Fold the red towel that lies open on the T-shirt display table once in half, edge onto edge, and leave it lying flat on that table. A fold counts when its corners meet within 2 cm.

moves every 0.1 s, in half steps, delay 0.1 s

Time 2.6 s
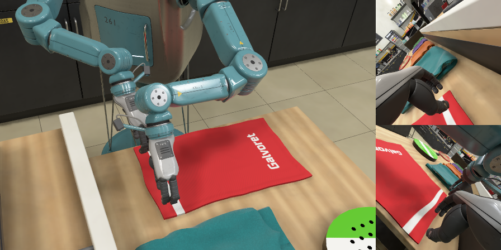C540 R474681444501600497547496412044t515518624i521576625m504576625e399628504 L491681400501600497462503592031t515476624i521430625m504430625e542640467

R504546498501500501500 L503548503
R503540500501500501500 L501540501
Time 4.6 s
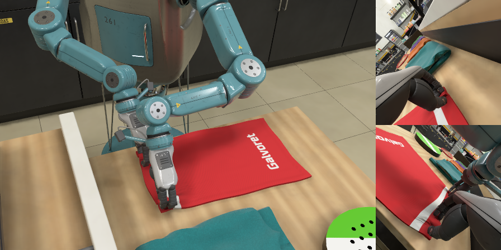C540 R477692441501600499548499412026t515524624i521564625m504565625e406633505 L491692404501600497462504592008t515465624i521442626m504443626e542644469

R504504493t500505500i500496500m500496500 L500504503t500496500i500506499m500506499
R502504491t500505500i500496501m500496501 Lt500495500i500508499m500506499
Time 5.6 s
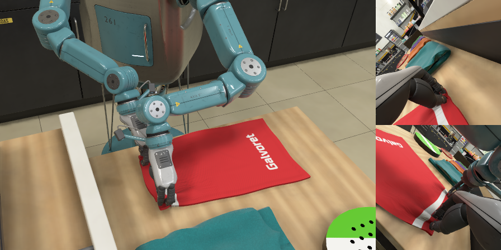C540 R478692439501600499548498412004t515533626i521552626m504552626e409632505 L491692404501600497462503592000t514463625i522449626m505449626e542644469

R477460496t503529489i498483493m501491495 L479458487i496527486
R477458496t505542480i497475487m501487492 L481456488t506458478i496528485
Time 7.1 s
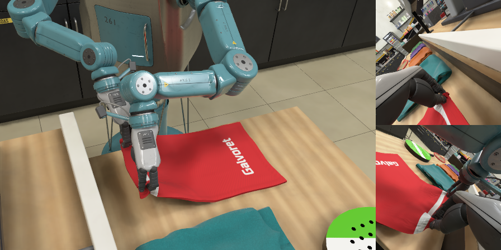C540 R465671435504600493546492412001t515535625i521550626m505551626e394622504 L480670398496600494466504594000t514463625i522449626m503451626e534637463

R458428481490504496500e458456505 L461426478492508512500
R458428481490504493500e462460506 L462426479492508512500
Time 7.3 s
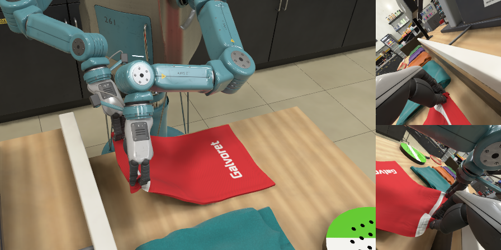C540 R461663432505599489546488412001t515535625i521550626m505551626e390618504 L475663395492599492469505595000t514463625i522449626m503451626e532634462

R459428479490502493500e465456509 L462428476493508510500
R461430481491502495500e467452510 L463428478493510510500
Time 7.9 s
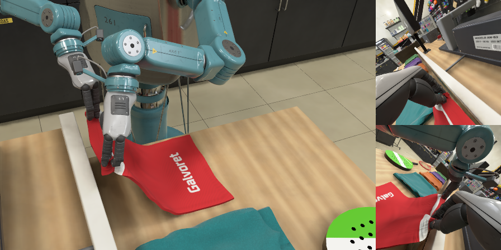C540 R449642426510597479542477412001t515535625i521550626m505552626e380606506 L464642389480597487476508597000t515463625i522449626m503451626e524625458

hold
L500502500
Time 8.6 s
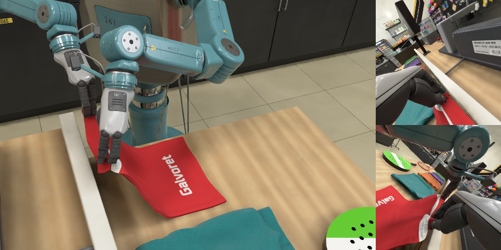C540 R449640425511597478542476412001t515535625i521550626m505552626e380605506 L463640388479597486477509597000t515463625i522449626m503451626e523624458

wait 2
R507524504499498501500 L514524505499500501500
R516550509497496503500 L530546511499502504500
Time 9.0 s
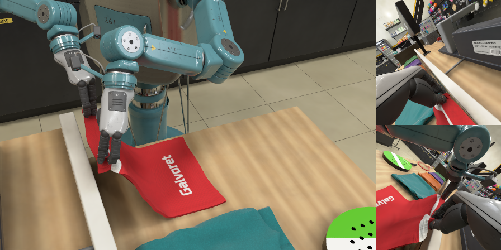C540 R449640425511597478542476412001t515535625i521550626m505552626e380605506 L463640388479597486477509597000t515463625i522449626m503451626e523624458

R532566515497494503500 L549562517499504504500
R544566520496490504500 L559564521497506506500
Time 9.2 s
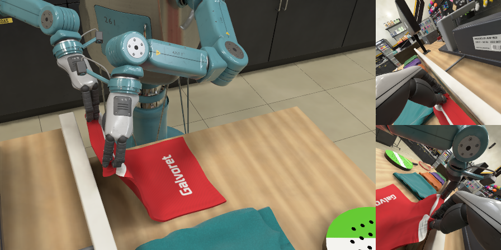C540 R450646426510597478543476413001t515535625i521550626m505552626e380608506 L466645390478597486478509597000t515463625i522449626m503451626e528628459

R558560525495484506500 L568560526493508510500
R568554529493480507500 L574556529491512516500
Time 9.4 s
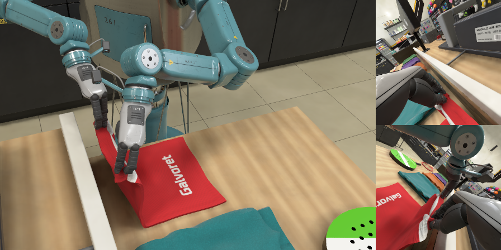C540 R454653428509597477547475415001t515535625i521550626m505552626e382611505 L472652392476596485479510597000t515463625i522449626m503451626e536632462

R573550533490480508500 L580552531490514518500e617508565
R574548534490480508500 L580550531491514516500
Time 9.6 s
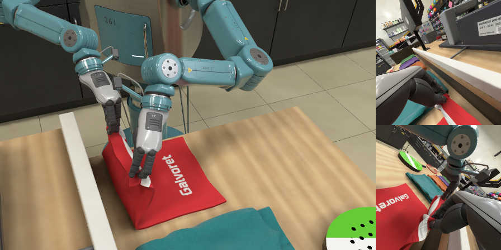C540 R461659431508596475553475419001t516535625i521551626m505552626e385614504 L479658395470594483483512598000t515463625i522449626m503451626e547636468

R574548534492480509500e544548496 L578548533491514516500
R573548533492480509500e547552499 L578548533491514516500
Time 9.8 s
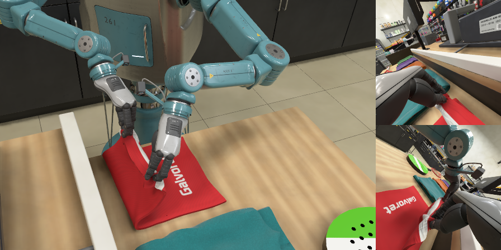C540 R469664434507596472559473424001t516536625i521551626m505552626e389617504 L487663398464592482487515598000t515463625i522449626m503451626e559635475

R571548532492480509500 L580548531491512516500
R568544532492480509500e548536503 L575546530491512516500
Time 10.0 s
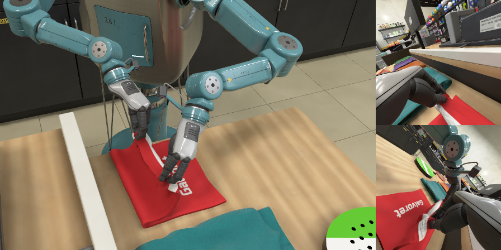C540 R477669438506595470566473429001t516536625i521551626m505552626e394623504 L495669402458589480491517598000t515463625i522449626m503451626e569632483

R558536525493484507500e543542506 L564540525494512513500
R545530519496490504500 L549532520495508509500
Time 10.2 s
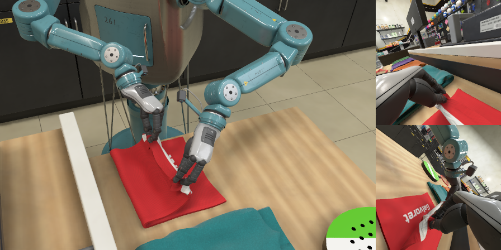C540 R484674441505594467571474435001t516536625i521551626m505551626e399626504 L503673405452585479494520598000t515462625i522449626m503451626e575627490

R536524517499494501500 L542526516497504506500
R535522515499496501500 L538524515499504504500
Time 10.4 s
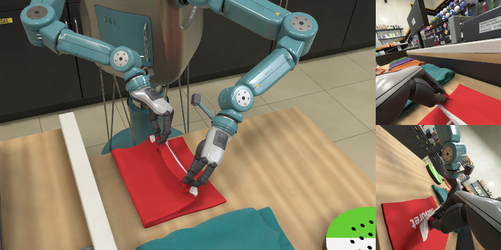C540 R489677443505594466574474439000t516536625i521551626m505551626e403630505 L508677407449583479496522598000t515462625i522449626m503451626e579624493

R532522515 L536522514
R527520511499498501500 L532520513499502501500
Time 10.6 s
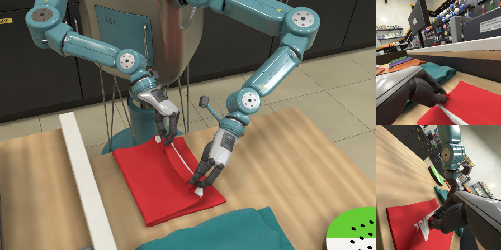C540 R492679444505594466575474440000t516536625i521551626m505551626e406631505 L511679409447583479497522597000t515462625i522449626m503451626e580621495

R516512506 L517512508
L506504503
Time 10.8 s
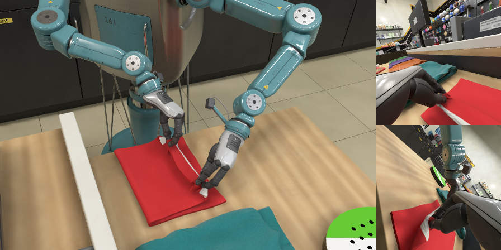C540 R496682446505594466576474440000t516536625i521551626m505551626e409633505 L515681410446582480498523597000t515462625i522449626m503451626e581619496

hold
hold
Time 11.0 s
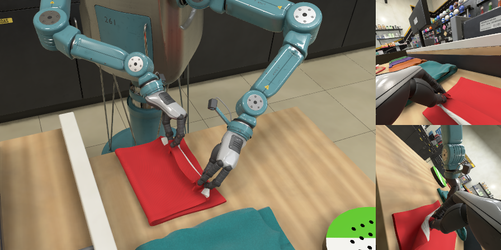C540 R497682446505594465576474441000t516536625i521551626m505551626e409633506 L516682411446582480498523597000t515462625i522449626m503451626e581619497

R483480492500502497500 L484480491
R464460483500504497500 L465460482499498499500
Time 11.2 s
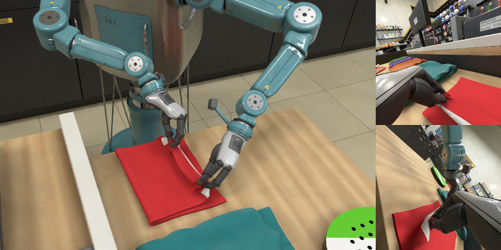C540 R496682446505594465576474441000t516536625i521551626m505551626e409633506 L516682411446582480498523597000t515462625i522449626m503451626e581619497

R448444477500506497500 L446442476
R441436473503506497500 L439434472499500499500
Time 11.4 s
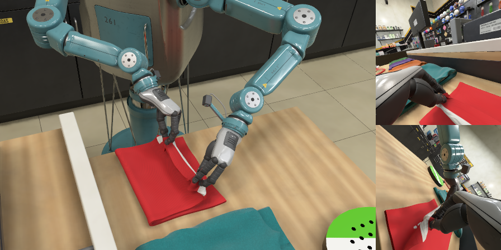C540 R492677444505594465575473439000t516536625i521551626m505551626e406631505 L511676408447582479497523597000t515462625i522449626m503451626e580620496

R438432471503506497500 L436430469497500500500
R436434469503506497500 L433432469497500500500
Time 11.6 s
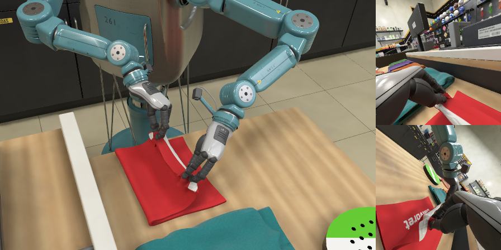C540 R487671442506594465573472438000t516536625i521551626m505551626e400627504 L506671406447582479497523597000t515462625i522449626m503451626e578623493

R433434469500506497500 L432434468
R432436468500506497500 L430436467497500497500
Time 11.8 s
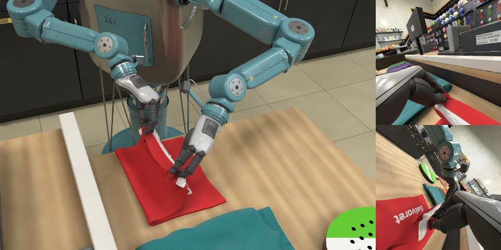C540 R478662438506594466571472435000t516536625i521551626m505551626e395622503 L497662402447582478497524597000t515462625i522449626m503451626e575627489

R432438468501506499500e455446505 L429438465496498499500
R432440468503506497500 L429440465
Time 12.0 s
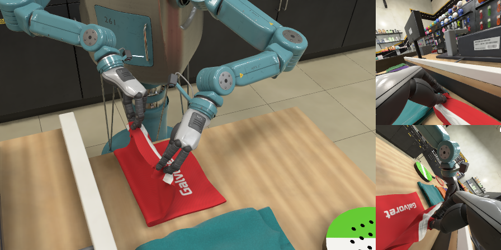C540 R471656434506594466569471434000t516536625i521551626m505552626e390618504 L490655398448582477497525597000t515462625i522449626m503451626e570631484

R433448469503506497500 L430450467497500500500e435510447
R436462469503506497500 L433464469
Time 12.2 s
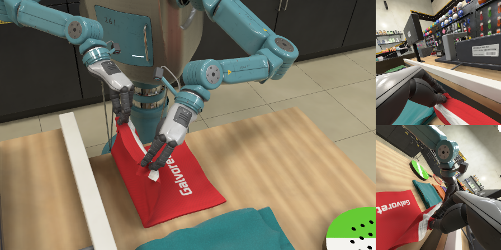C540 R464649431507594466567471432000t516536625i521551626m505552626e385612504 L482649395448582476497526597000t515462625i522449626m503451626e562633478

R448492474 L445492475
R458522481500502500500 L458520478497498500500
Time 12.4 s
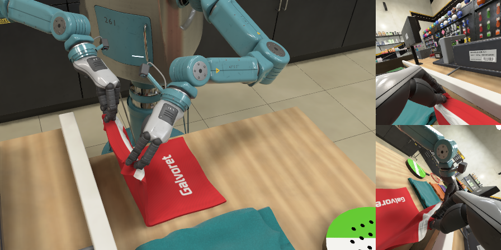C540 R459646428507594467566471431000t516536625i521551626m505552626e382610505 L477646392448582476497526596000t515462625i522449626m503451626e556634472

R470540486500502500500 L469538483
R477538490 L478540488
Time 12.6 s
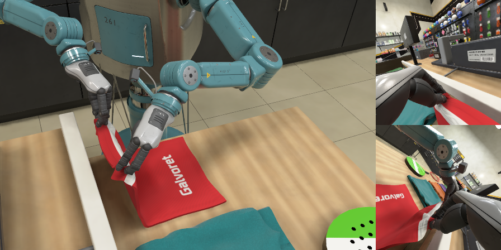C540 R453649426507594467565471430000t516536625i521551626m505552626e380611506 L471649389448582475497527596000t515462625i522449626m503451626e551636470

R490524496 L488526495
R497508500
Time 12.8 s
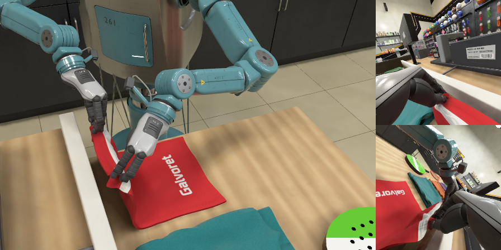C540 R451653425507594467565471430000t516536625i521551626m505552626e379614506 L469653388448582475496527596000t515462625i522449626m503451626e548638470

hold
R500500500
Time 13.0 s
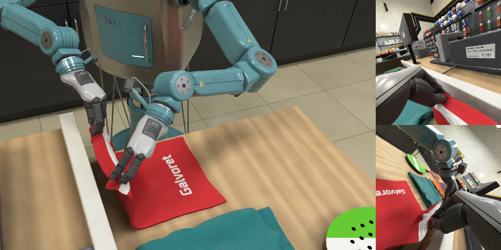C540 R451653425507594467565471430000t516536625i521551626m505552626e379614506 L469653389448582475496527596000t515462625i522449626m503451626e548639470

hold
hold
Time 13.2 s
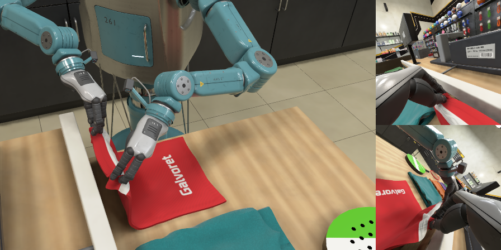C540 R451653425507594467565471430000t516536625i521551626m505552626e379614506 L469653388448582475496527596000t515462625i522449626m503451626e548639470

hold
hold
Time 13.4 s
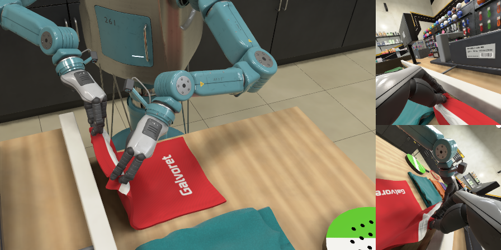C540 R451653425507594467565471430000t516536625i521551626m505552626e379614506 L469653389448582475496527596000t515462625i522449626m503451626e548639470

hold
hold
hold
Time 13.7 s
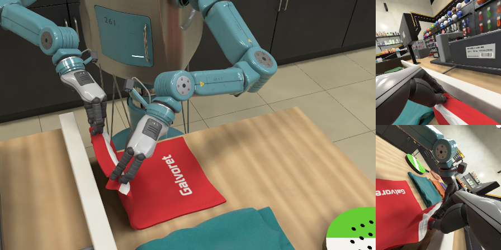C540 R451653425507594467565471430000t516536625i521551626m505552626e379614506 L469653389448582475496527596000t515462625i522449626m503451626e548639470

R519514509499498501500 L520514507499500504500
R539528519496494504500 L542528519498500509500
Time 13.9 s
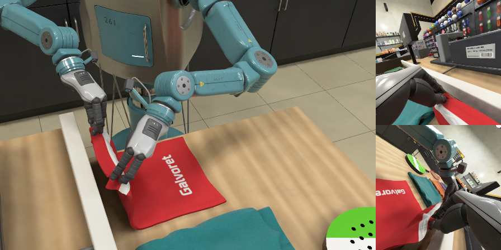C540 R451653425507594467565471430000t516536625i521551626m505552626e379614506 L469653389448582475496527596000t515462625i522449626m503451626e548639470

R558538528493492507500 L559540527495500512500
R565542532493492507500 L567546531494498516500
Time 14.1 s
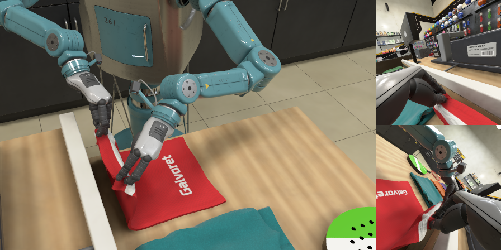C540 R455656426506594466567471432000t516536625i521551626m505552626e381616506 L473656390446580474495528596000t515462625i522449626m503451626e553640473

R568546535493490507500 L570550533494498516500
R568548535495490509500 L573550533494500516500
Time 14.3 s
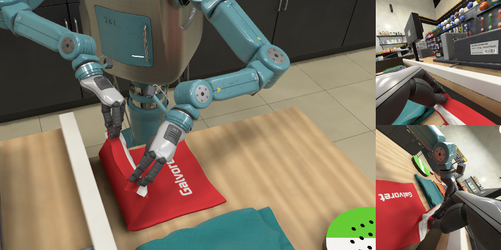C540 R462661430505593464570471434000t516536625i521551626m505552626e384618505 L479661393442576472493530595000t515462625i522449626m503451626e560641479

R567546533495490509500 L573550533494500516500
R567546533493490507500 L570550533492500517500
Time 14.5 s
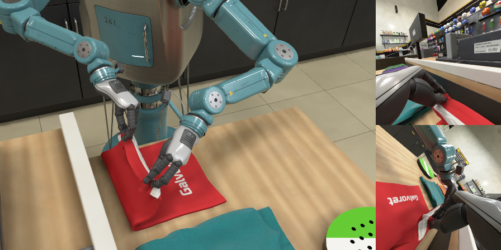C540 R469666433503592462573472438000t516536625i521551626m505551626e388621504 L487666397438572470491532594000t515462625i522449626m503451626e567640485

R565546532493490507500 L568548532492498517500
R562544529493490510500 L565546532495498517500
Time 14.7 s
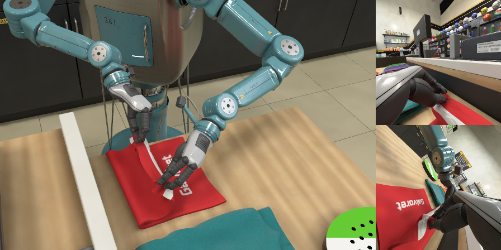C540 R476671437502591460576472441000t516536625i521551626m505551626e393624504 L494671400433567468489534594000t515462625i522449626m503451626e572641492

R552536526495492509500e543536506 L555540525496498513500
R542528522e533544511 L545532519498500509500
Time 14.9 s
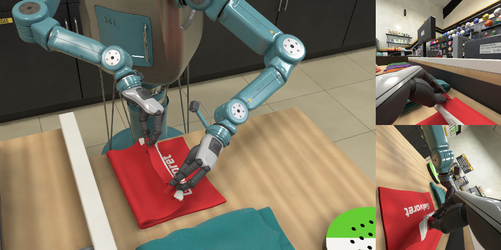C540 R483675440500590457579474445000t516536625i521551626m505551626e399627504 L501676404429562466487535593000t515462625i522449626m503451626e575644499

R533524517499498501500e529534510 L536526517497500506500
R532522515499498501500 L535524515
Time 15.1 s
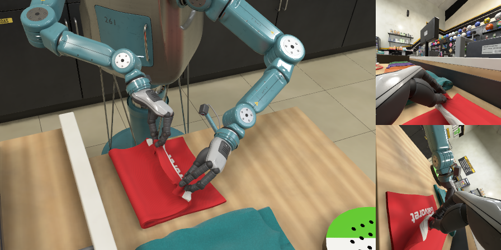C540 R488679442499590456580475446000t516536625i521551626m505551626e402632505 L505679406427560466485535592000t515462625i522449626m503451626e576646504

R531520517499498501500 L532524515497498503500
R526518513499498501500 L526520513
